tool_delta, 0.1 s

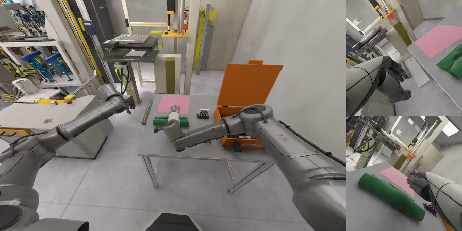R -3 572 513, 4 93 37, 8 -38 92, 39, tips 30 105 101, 29 155 105, 5 165 110, -19 156 105. L -280 514 576, 0 100 2, -9 2 -100, 33, tips 15 -26 134, 25 -75 136, 6 -75 135, -11 -75 131. Base. Camera 1449, 0 70 71, 100 0 0

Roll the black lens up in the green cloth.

R510490536503501500500t500500500i500500500m500500500r500500500 L500500500500500500499t500500500i500500499m500500500r500500500 B500500500
